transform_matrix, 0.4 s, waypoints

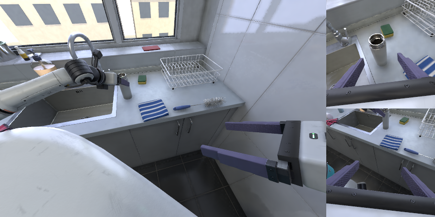R 348 -16 233, 14 76 -63, 93 -32 -18, 128. L 462 527 160, 68 33 -66, 43 -90 0, 100. Camera 139 41 501, 60 36 -72, 51 -86 0
right matrix: 0.338 0.931 0.139 0.348 0.564 -0.319 0.761 -0.016 0.753 -0.179 -0.633 0.233; gripper: 0.128
left matrix: 0.595 0.432 0.678 0.462 0.283 -0.902 0.326 0.527 0.752 -0.002 -0.659 0.160; gripper: 0.100

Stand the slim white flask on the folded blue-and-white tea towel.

right matrix: 0.338 0.931 0.139 0.348 0.565 -0.319 0.761 -0.016 0.753 -0.179 -0.634 0.233
left matrix: 0.595 0.431 0.679 0.532 0.283 -0.902 0.326 0.568 0.753 -0.002 -0.658 0.100
